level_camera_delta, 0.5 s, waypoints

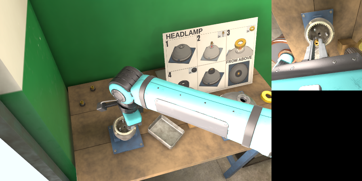R -25 699 382, 0 100 0, -36 0 93, 13. Camera 813, 0 80 61, 100 1 0

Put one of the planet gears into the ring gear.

R501502500500500500511
